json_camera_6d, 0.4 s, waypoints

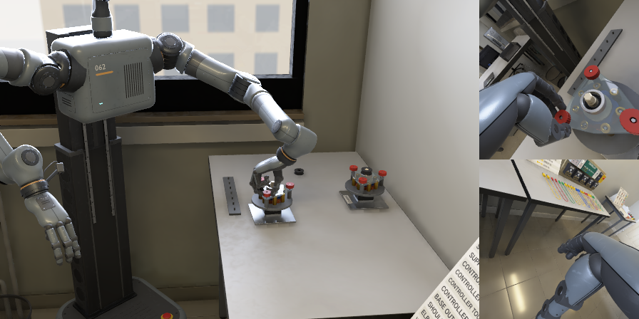R -440 211 1316, -1 92 40, 71 29 -64, 96, tips 17 -13 122, 29 106 123, 6 107 125, -18 107 121. L 86 100 1694, -1 92 39, 95 13 -28, 20, tips 17 -27 123, 25 -64 125, 6 -63 124, -13 -42 57. Base. Camera 883, 1 -92 -40
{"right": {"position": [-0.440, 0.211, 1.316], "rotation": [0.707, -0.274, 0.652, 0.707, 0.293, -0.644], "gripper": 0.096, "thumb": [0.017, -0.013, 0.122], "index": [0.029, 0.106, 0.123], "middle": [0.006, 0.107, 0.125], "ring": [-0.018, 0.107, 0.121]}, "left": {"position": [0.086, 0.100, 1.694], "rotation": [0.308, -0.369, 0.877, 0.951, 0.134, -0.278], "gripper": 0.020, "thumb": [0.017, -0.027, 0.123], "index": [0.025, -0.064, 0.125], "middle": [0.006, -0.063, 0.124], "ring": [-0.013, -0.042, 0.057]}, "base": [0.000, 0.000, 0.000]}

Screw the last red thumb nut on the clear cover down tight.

{"right": {"position": [-0.440, 0.210, 1.316], "rotation": [0.707, -0.274, 0.652, 0.707, 0.292, -0.644], "gripper": 0.096, "thumb": [0.017, -0.013, 0.122], "index": [0.029, 0.106, 0.124], "middle": [0.006, 0.107, 0.125], "ring": [-0.018, 0.107, 0.121]}, "left": {"position": [0.086, 0.100, 1.695], "rotation": [0.023, -0.395, 0.918, 1.000, 0.019, -0.017], "gripper": 0.026, "thumb": [0.017, -0.023, 0.124], "index": [0.025, -0.068, 0.125], "middle": [0.006, -0.067, 0.124], "ring": [-0.013, -0.042, 0.057]}, "base": [0.000, 0.000, 0.000]}
